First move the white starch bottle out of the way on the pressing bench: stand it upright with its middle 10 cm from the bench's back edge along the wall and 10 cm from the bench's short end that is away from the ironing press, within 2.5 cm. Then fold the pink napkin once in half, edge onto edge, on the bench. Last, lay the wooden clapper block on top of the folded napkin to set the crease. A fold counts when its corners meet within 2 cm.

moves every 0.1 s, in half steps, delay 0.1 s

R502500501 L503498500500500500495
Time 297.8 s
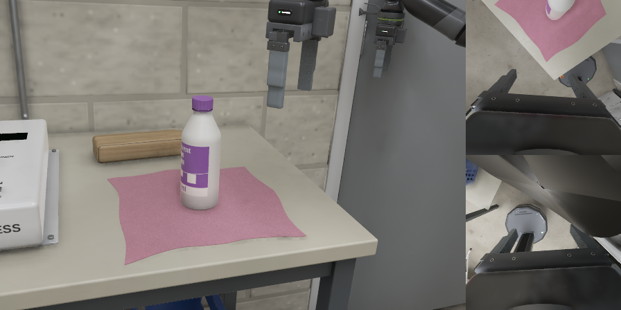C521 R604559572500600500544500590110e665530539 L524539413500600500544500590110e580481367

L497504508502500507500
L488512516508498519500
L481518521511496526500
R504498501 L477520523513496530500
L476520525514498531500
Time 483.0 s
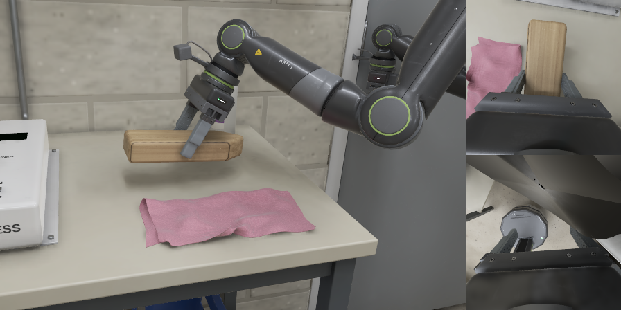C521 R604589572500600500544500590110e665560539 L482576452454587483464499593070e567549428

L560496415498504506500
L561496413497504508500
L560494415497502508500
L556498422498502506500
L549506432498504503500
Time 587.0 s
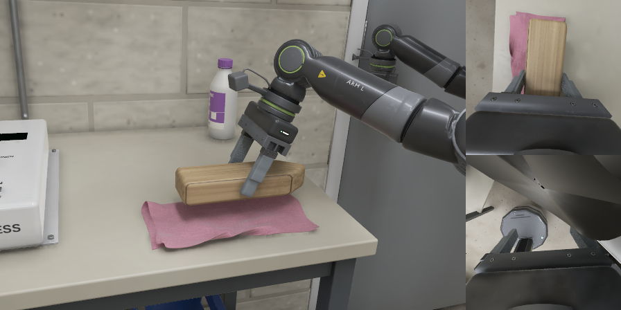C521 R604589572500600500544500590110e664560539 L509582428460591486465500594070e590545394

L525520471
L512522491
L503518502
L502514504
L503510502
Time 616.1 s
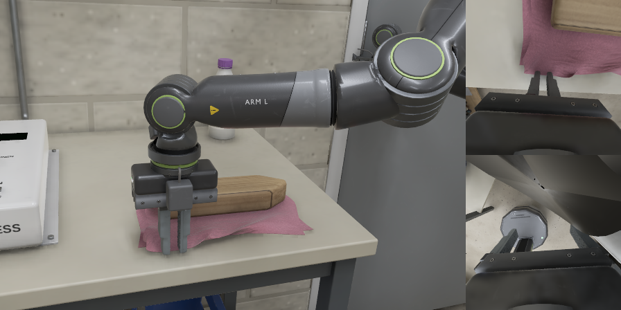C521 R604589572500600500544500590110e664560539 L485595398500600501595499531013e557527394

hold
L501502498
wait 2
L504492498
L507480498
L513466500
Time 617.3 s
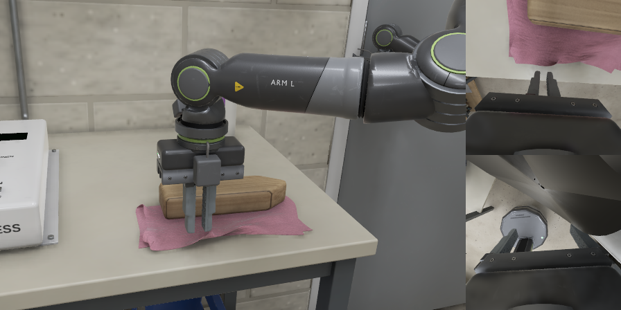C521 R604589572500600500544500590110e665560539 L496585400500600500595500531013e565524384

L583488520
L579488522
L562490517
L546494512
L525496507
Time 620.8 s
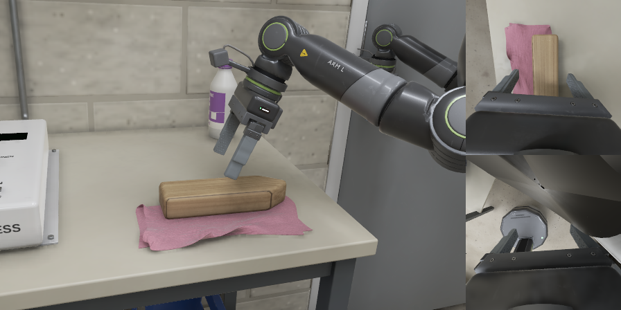C521 R604589572500600500544500590110e664560539 L501574433461592490478502597100e579542395

L498498509501488506500
L502498501500496503500
hold
L503498500
L502502501
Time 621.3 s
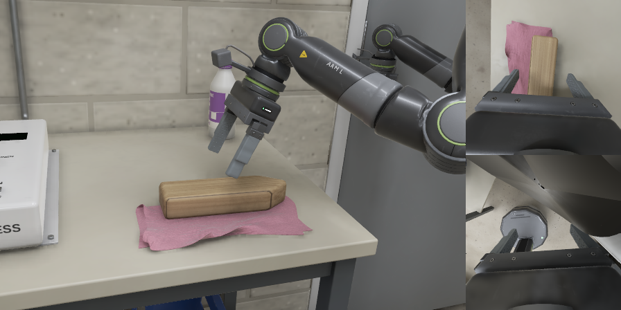C521 R604589572500600500544500590110e664560539 L500574434459591487469500595100e579545400

L502518501500502500500
L501538498500504500500
L501552498
L500556500500504500500
L501548498
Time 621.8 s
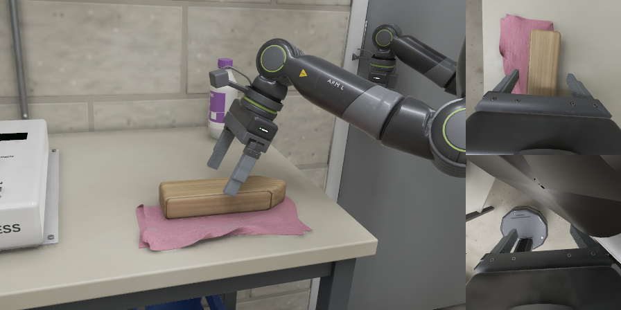C521 R604589572500600500544500590110e664560539 L500584434460591488471500596100e583547402

L503538500498502499500
L503520500
hold
hold
L502498501502500501460
L502498501500500500460
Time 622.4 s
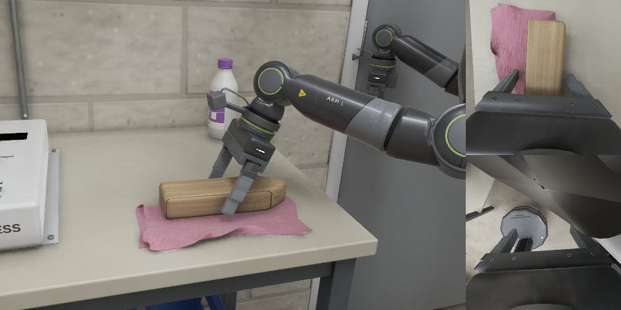C521 R604589572500600500544500590110e664560539 L500591434460591488473501596100e585549405

L503498500500500500460
hold
L502498501500500500460
L502496501500500500460
L502498501500500500490
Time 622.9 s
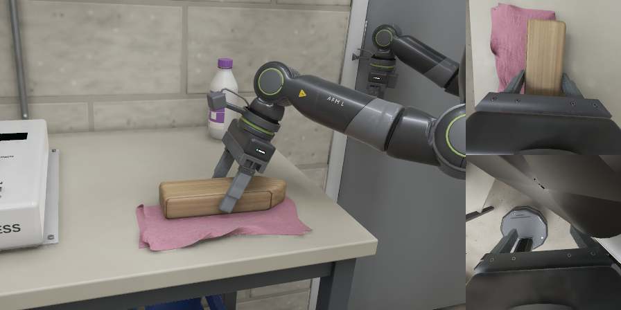C521 R604589572500600500544500590110e664560539 L500591434460591488473500596070e585549404

L502498501499500502490
L503494502499500502490
L502476501
L502458501
L502452501
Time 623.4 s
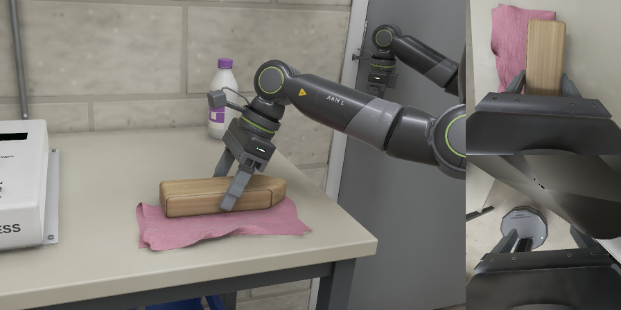C521 R604589572500600500544500590110e664560539 L500589434460591488473501596070e585549404

L503454500
L504470501
hold
hold
L485492519
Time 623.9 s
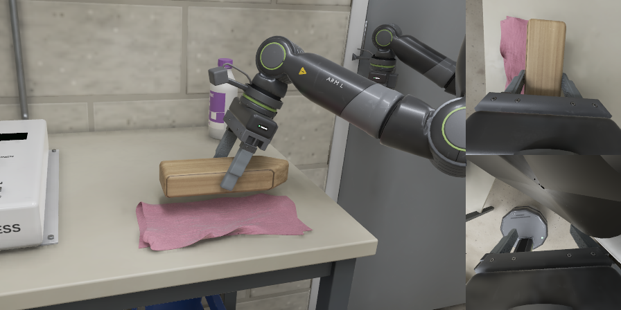C521 R604589572500600500544500590110e664560539 L500581434460591488473501596070e582547401

L468488539
L452488559
L442492574
L436494582
L436496582
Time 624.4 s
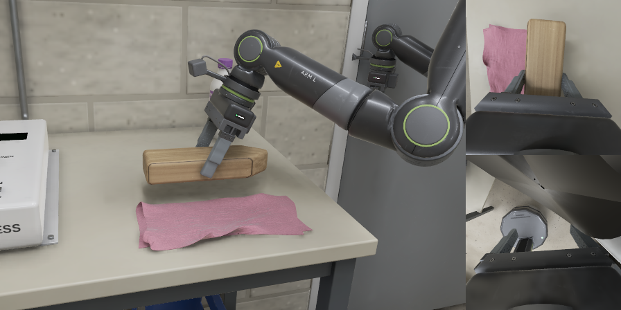C521 R604589572500600500544500590110e664560539 L489580445460591488473501596070e572549416

L434496580
L434498580
L433498582
L433498582
L434496580502500501500
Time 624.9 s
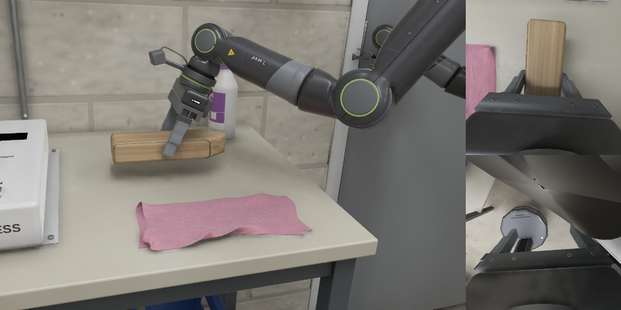C521 R604589572500600500544500590110e664560539 L470581468460591488473501596070e556544441

L437498580
L443504572
L451512561
L471522538
L491528516
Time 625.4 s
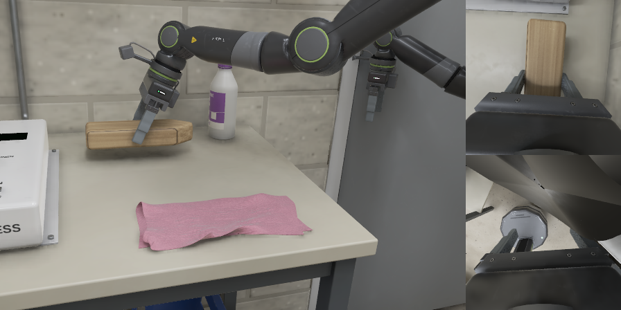C521 R604589572500600500544500590110e665560539 L452584488460591488473501596070e540526462

L501530498
L504526495502500501522
L504514498
L506504499
hold
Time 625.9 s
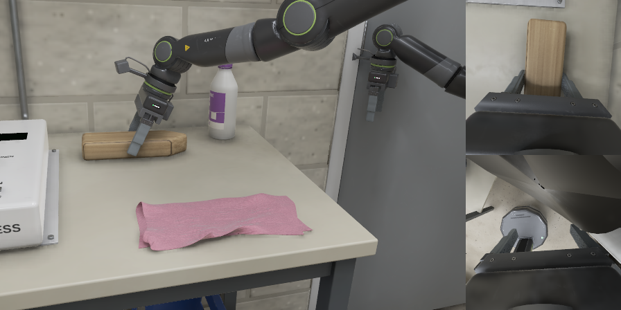C521 R604589572500600500544500590110e665560539 L450591490459591488472500596070e536518468

hold
hold
L507494498
L507474498
L505452496
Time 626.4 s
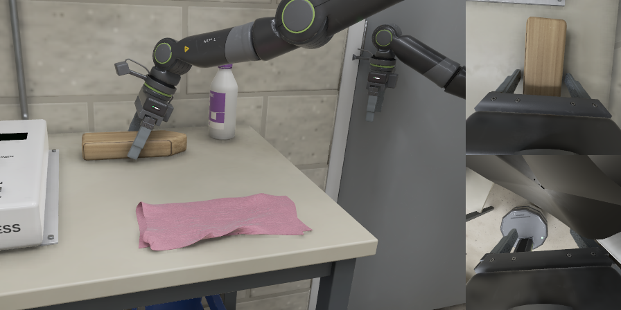C521 R604589572500600500544500590110e665560539 L450592490460591489473500596092e536517468

L505434496
L504422498
L504430498
L503450500
L503474500
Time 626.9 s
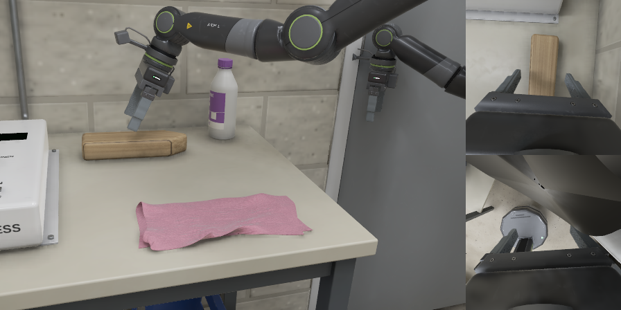C521 R604589572500600500544500590110e665560539 L450575490459591489473500596092e538524463

hold
hold
L510498477497510498460
L518498453495522494460
L521500436496530492460
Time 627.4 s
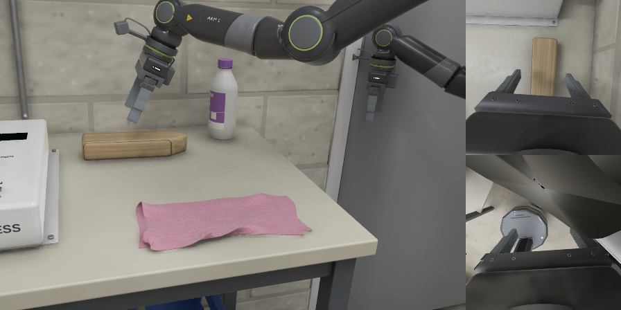C521 R604590573500600500544500590110e665560539 L451572488460591489476501597092e539525461

L522498429496532492500
L524500425494534491500
L524500425496534489460
L526500427496534489464
L526502427494534491500
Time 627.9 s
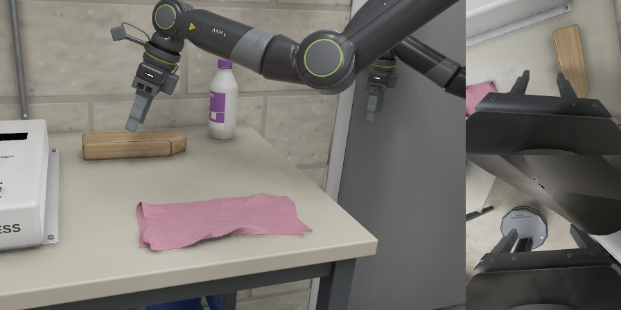C521 R604589572500600500544500590110e665560539 L457573469466594497507506600052e542532441

L526504427493534490500
L526504427493534490500
L526504427496534489500
L526506427496534489500
L524508425494534491500
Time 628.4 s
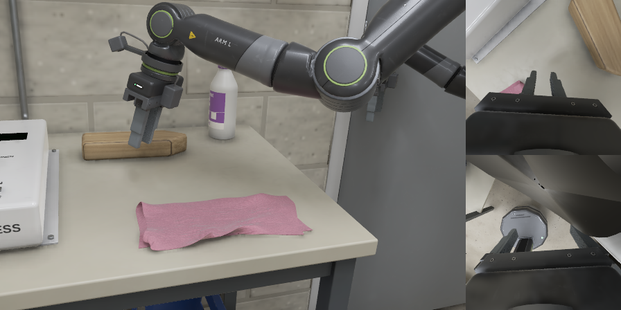C521 R604589572500600500544500590110e665560539 L464574448475597502540509591028e546532422

L526510427494534491500
L527512425494534491500
L527514425494534491500
L527514425494534491500
L526514427494534491500
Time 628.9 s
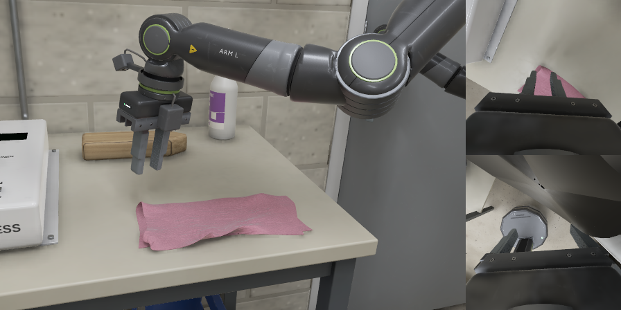C521 R604589572500600500544500590110e665560539 L470578427485599503568508573028e549529406

L526516427494534491500
L525518424494536491500
L527518425496536489500
L527516428494532491500
L522512439493526492500
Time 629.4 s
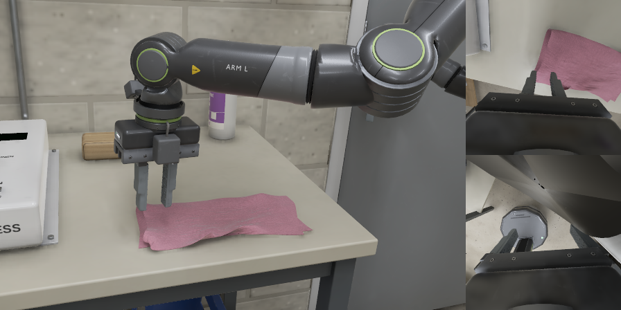C521 R604589572500600500544500590110e665560539 L477583406496600502589503546028e552524396

L515508456496520495500
L509502479498512496500
L505500494498504499500
L503498502
hold
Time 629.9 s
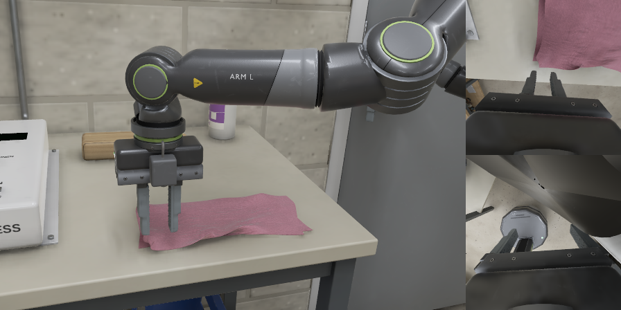C521 R604589572500600500544500590110e665560539 L480586396501600500595500531028e553523393

L503500502
L502512504
L501524506
L501528506
L500526503
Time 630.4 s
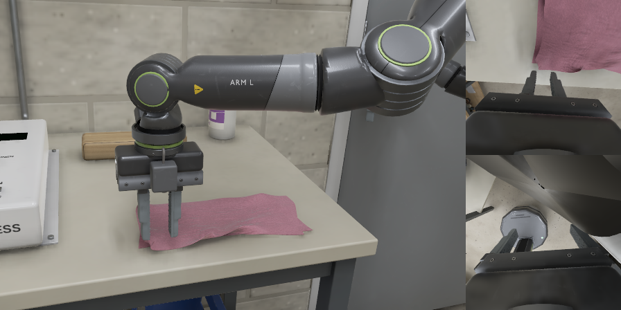C521 R604589572500600500544500590110e665560539 L480589397500600500595500531028e553524395

L502522501
L504516501
hold
hold
hold
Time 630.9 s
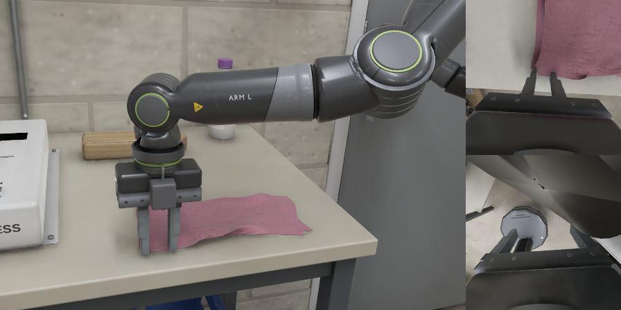C521 R604589572500600500544500590110e665560539 L480594397500600500595500531028e552525398

L502500501500500500490
L502498501500500500490
L503498502500500500490
hold
hold
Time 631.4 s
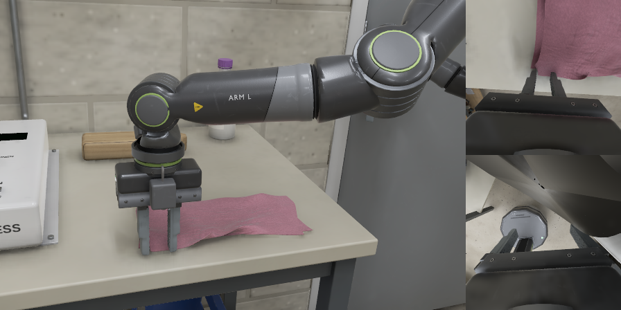C521 R604589572500600500544500590110e665560539 L480595397500600500595500531022e552525398

L504498501500500500496
hold
L503498500
L503498500500500500493
hold
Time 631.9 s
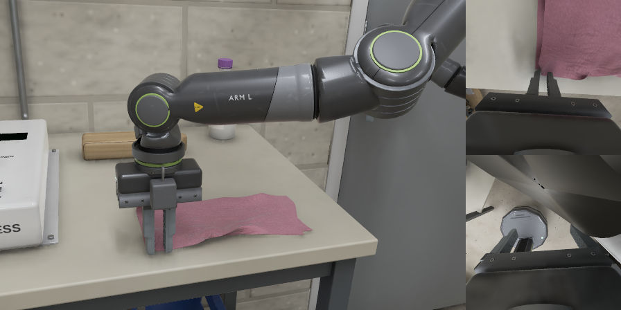C521 R604589572500600500544500590110e665560539 L480595397500600500595500531011e552526398

hold
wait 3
L502486501
L502474504
L502470504500500500497
L502472504
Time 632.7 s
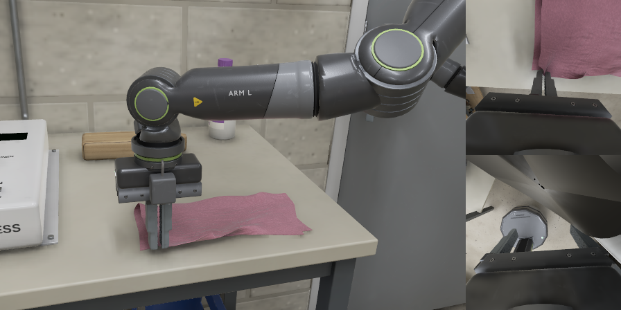C521 R604589572500600500544500590110e665560539 L480592398500600500595500531005e552525397

L500482503
L503492502
L504496501500500500504
L503498500
hold
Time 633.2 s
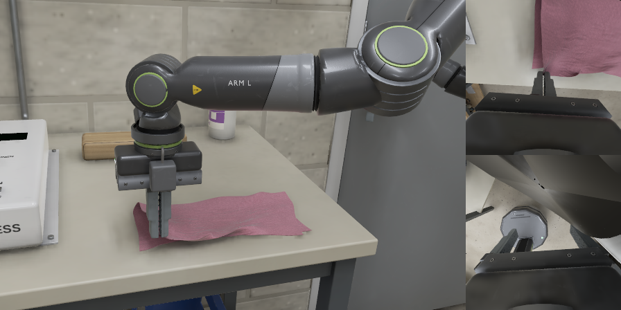C521 R604589572500600500544500590110e665560539 L480588398501600500595500531003e552524396

hold
L502498501500500500497
hold
L504496501
L504496501500500500509
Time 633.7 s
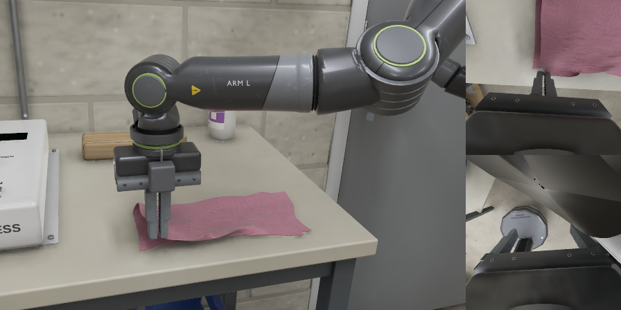C521 R604589572500600500544500590110e665560539 L480589398501600500595499531004e552524396

L501484508498500503500
L495470519496500505500
L493462525494500505500
L493460530494500505500
L494462528494500505500
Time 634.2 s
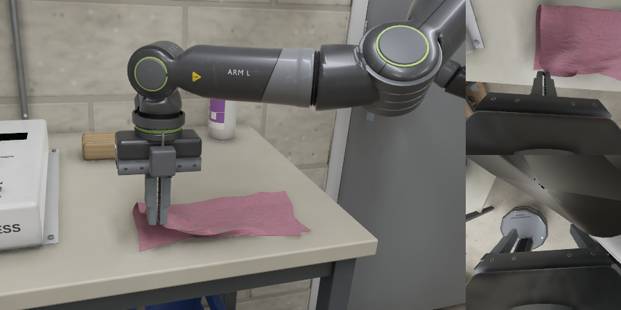C521 R604589572500600500544500590110e665560539 L479584401498600497595503531004e553524395

L495466524496500505500
L498478513498500503500
hold
hold
L503498502
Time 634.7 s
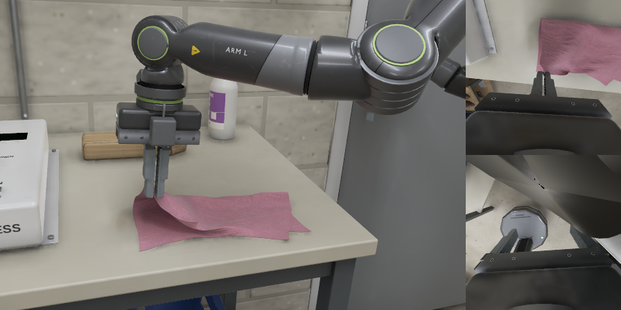C521 R604589572500600500544500590110e665560539 L477577406495600493595507531004e552524396

hold
hold
L497486518499500502500
L491476538495500504500
L486468552494500505500
L485464556492500507500
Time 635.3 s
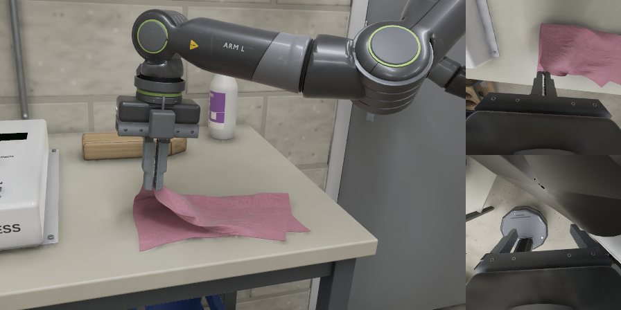C521 R604589572500600500544500590110e665560539 L475575410494599492595509531004e550524399

L485466559492500507500
L484470561494500505500
L482478564494500505500
L480490565494500505500
L480504565494500505500
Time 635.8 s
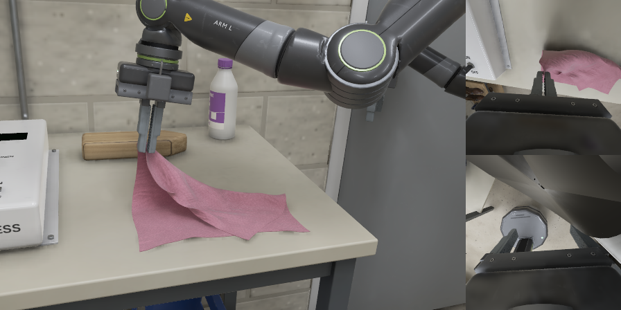C521 R604589572500600500544500590110e665560539 L470567426488598485594516530004e545527411

L480514563494500505500
L481522561495500504500
L482526557495500504500
L485528554
L485530549498500503500
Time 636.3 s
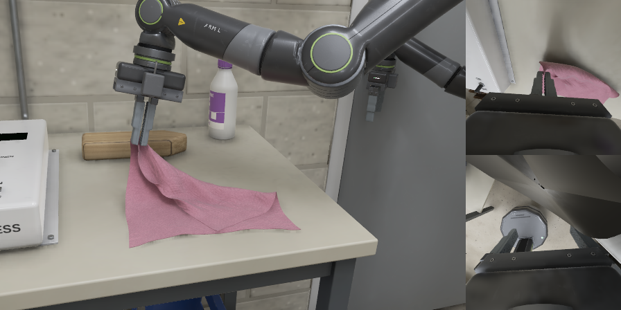C521 R604589572500600500544500590110e665560539 L464572443485597480593520529004e540529430

L487532543496500502500
L490534540
L491534536497500500500
L491534531497500500500
L494530528498500499500
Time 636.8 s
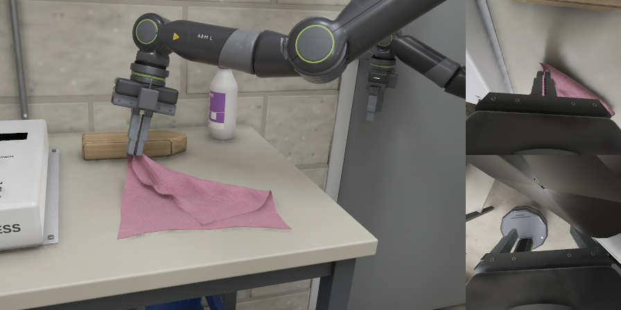C521 R604589572500600500544500590110e665560539 L459582455485596477593522529004e537526444

L496524522498500499500
L499512512
L502500504
hold
hold
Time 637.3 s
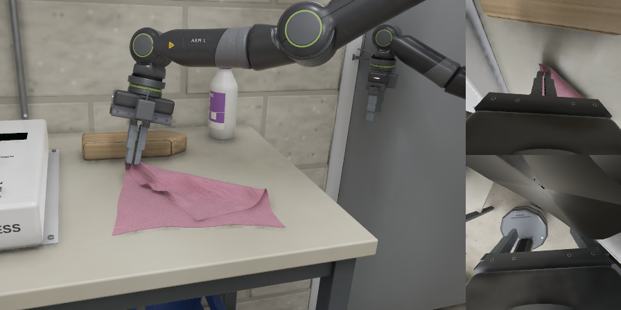C521 R604589572500600500544500590110e665560539 L457588460486596475594521528004e535522451

hold
hold
L503498500500500500524
hold
hold
hold
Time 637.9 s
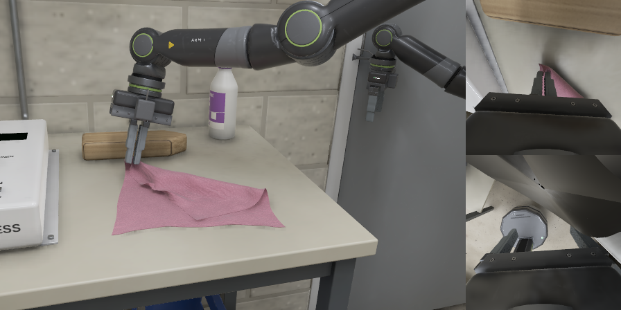C521 R604589572500600500544500590110e665560539 L457588460485596476594521528004e534522451

hold
hold
hold
hold
L506484495
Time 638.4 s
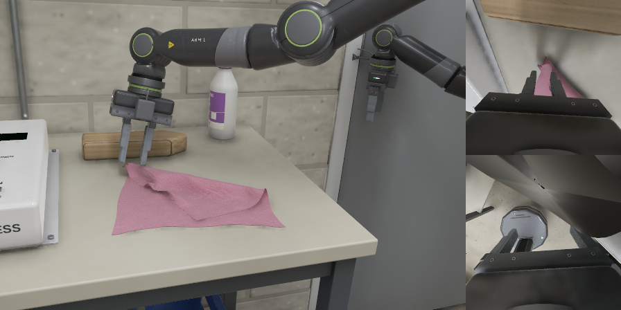C521 R604589572500600500544500590110e665560539 L457588460486596476594521528028e534522451

L510464490503500500500
L523452473508504496516
L542452451512514491500
L560466435511524488500
L570484428511528488500
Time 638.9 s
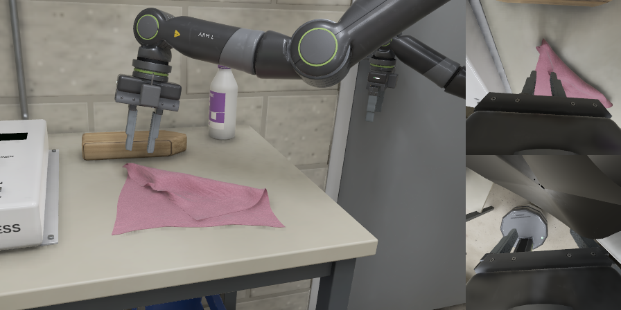C521 R604589572500600500544500590110e665560539 L464578452488598483596516523028e539528440

L575494424511530488500
L576496422511532488500
L574496426511532486500
L570496430510530487500
L560496440510524490500
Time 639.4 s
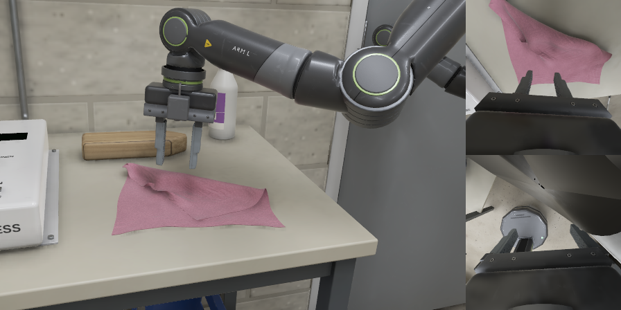C521 R604589572500600500544500590110e665560539 L483576432496600495600504495044e552533410

L545498457508518493500
L527498475504512495500
L512498491
L504498498
hold
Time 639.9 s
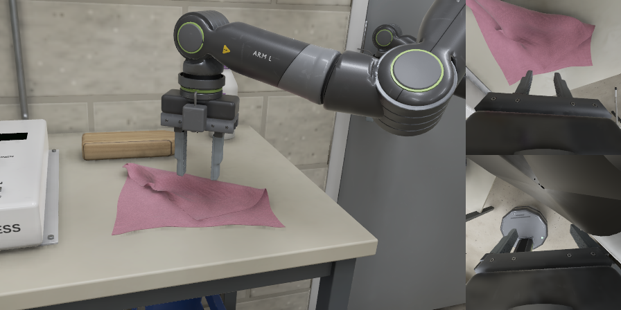C521 R604589572500600500544500590110e665560539 L492576424500600500598500483044e559530396

hold
L504506498512500497503
L506514499524500495500
L504516498529500495500
L503516500532500494500
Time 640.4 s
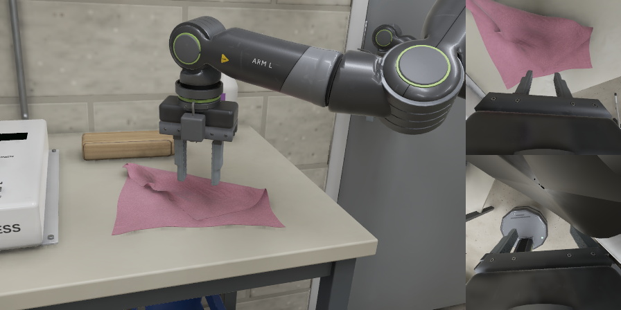C521 R604589572500600500544500590110e664560539 L492579423502599512598500483044e560529393

L503518500534500495500
L506518499534498495500
L506516499532498494500
L503516500532500494500
L503522502531500496500
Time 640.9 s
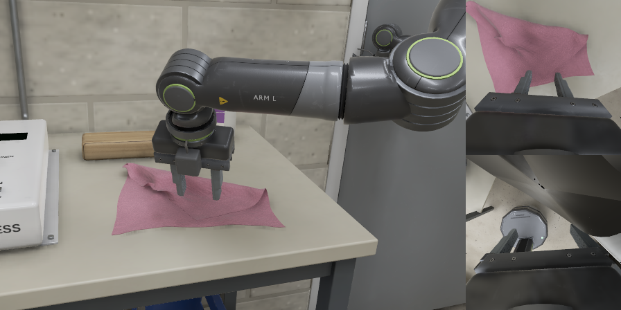C521 R604589572500600500544500590110e665560539 L492584423508590542599499483047e561526389

L504528508528500496500
L506528509518500496500
L506524512508500499500
L506512509
hold
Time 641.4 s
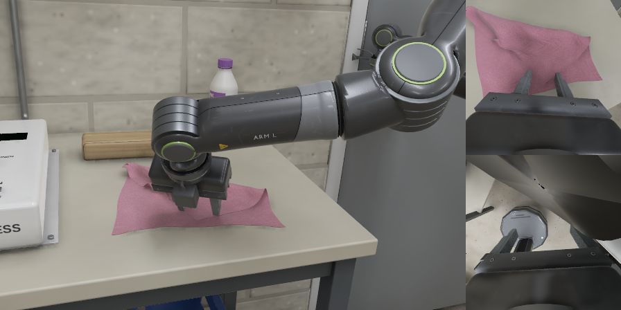C521 R604589572500600500544500590110e665560539 L493591425510581558599500483047e558528394

L503498500500500500500
hold
hold
L503504502
L504510505500500500473
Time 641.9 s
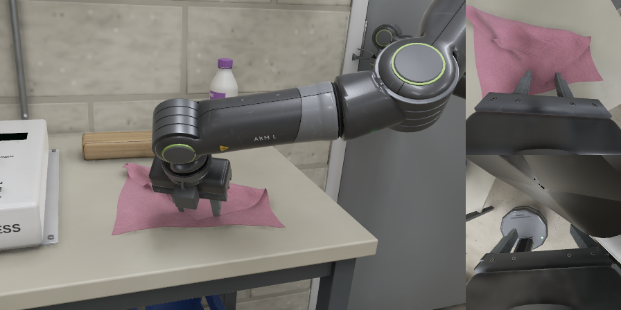C521 R604589572500600500544500590110e665560539 L493592425510581558599500483047e558528394

L504506505
hold
hold
hold
hold
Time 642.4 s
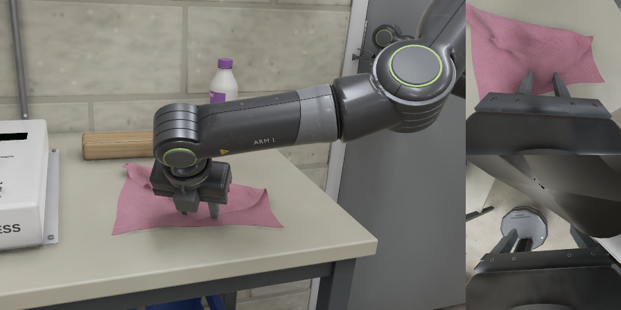C521 R604589572500600500544500590110e665560539 L493593425510581558599500483032e558529395

hold
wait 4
L503494500500500500493
hold
hold
hold
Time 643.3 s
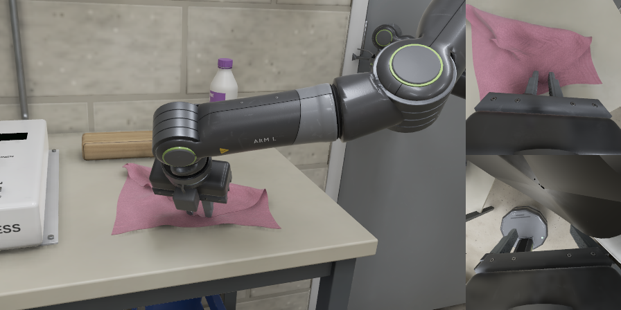C521 R604589572500600500544500590110e665560539 L493593425510581558599500483015e558529395

hold
hold
L503500500
L501500498499500502494
hold
L503498500500500500500
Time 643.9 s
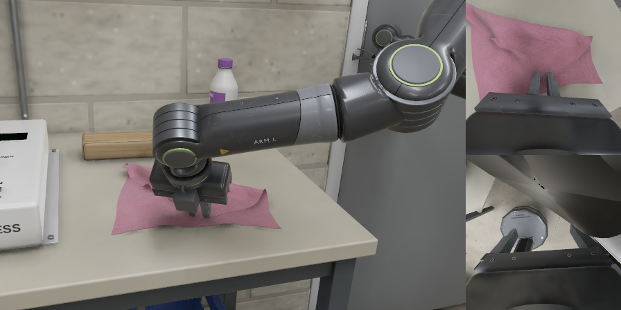C521 R604589572500600500544500590110e665560539 L493593425510581558599500483013e558529395

hold
L503498500500500500497
hold
L502498501500500500506
hold
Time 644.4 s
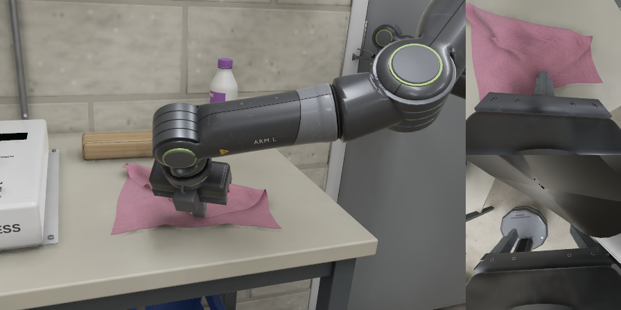C521 R604589572500600500544500590110e665560539 L493593425510581558599500483000e558529395

hold
hold
hold
hold
hold
